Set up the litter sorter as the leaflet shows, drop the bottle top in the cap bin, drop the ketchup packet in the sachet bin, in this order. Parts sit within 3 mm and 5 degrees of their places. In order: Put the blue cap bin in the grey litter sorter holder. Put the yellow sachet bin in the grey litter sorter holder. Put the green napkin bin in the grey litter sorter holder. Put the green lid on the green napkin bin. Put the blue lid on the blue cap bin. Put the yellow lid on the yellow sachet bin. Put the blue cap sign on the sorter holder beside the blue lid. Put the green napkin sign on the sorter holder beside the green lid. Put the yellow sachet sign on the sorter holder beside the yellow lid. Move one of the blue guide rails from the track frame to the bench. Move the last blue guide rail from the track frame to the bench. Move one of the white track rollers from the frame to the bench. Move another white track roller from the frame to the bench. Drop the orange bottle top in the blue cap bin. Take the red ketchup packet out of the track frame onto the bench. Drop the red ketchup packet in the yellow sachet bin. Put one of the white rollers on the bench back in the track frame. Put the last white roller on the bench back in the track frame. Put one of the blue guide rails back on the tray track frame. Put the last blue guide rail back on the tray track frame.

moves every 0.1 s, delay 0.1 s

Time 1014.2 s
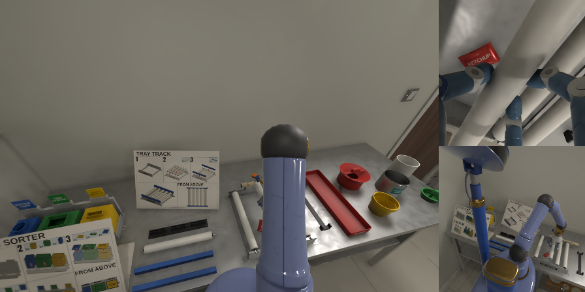C537 R551682372500600500597500526032t500471646i516514644m482513644e528559324

R459481481500486500500
R452488479500483500500
R448494480499482500500
R447498482499482500500
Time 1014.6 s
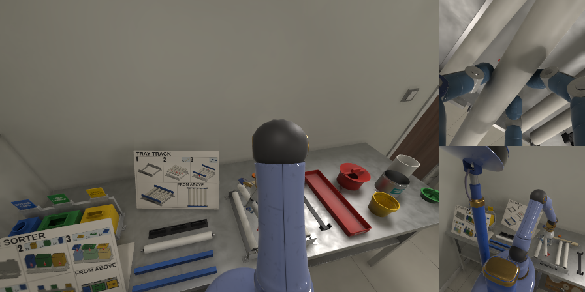C537 R529676363500600501586499551032t500471646i516514644m482513644e520551313

R446501484499482500500
R445502486499482501500
R445504490500481501500
R446506493500481501500
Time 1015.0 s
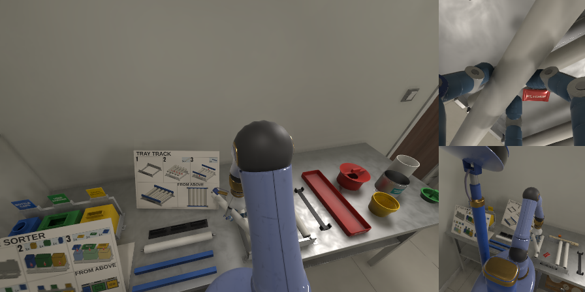C537 R508678358500600501571499570032t500471646i516514644m482513644e511550309

R447507495499481501500
R447507498499481500500i496493498m505494498
R446507501500481500500
R445508503500482501500
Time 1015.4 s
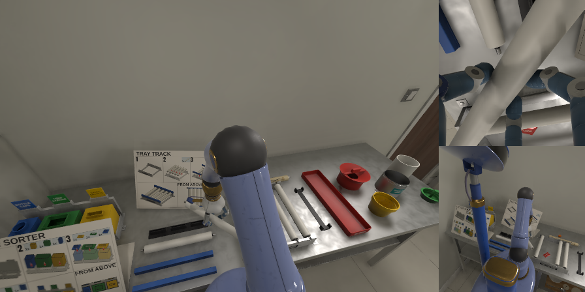C537 R484681357501600500548500588032t500471646i516513644m482513644e501554311

R447508505500482501500
R448507507500481501500
R448507510501481501500
R449508512501482501500
